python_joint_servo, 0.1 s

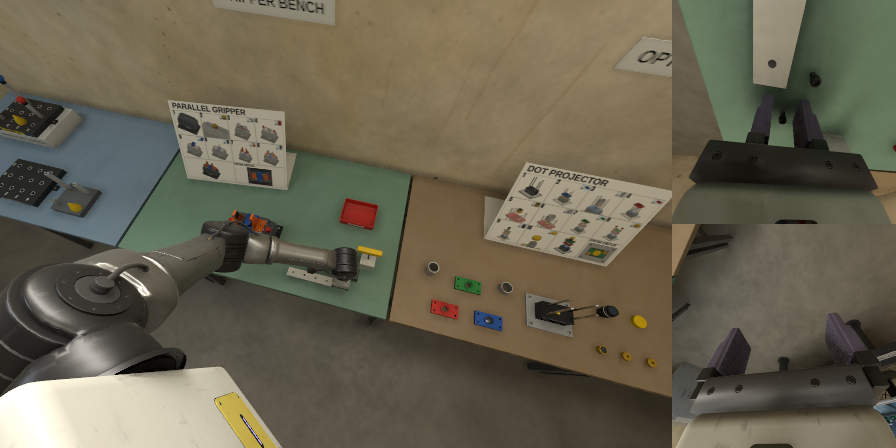R joints -32 103 8 120 88 -63 35, 368 -456 409, 0 0 -100, 0 -100 0, 94. L joints 22 28 -65 75 -144 64 -13, 390 196 21, 0 0 -100, 86 51 0, 28. Torso joints 673. Base. Head 45 64. Camera 204 44 941, 31 31 -90, 71 -71 0
right.servo_j([-0.557, 1.805, 0.131, 2.098, 1.527, -1.095, 0.618])
right.gripper.move(0.094)
left.servo_j([0.390, 0.495, -1.135, 1.315, -2.510, 1.121, -0.231])
left.gripper.move(0.028)
torso.move(0.673)
base.move(0.000, 0.000, 0.000)
head.move(0.784, 1.119)

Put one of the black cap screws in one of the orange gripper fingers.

left.gripper.move(0.000)
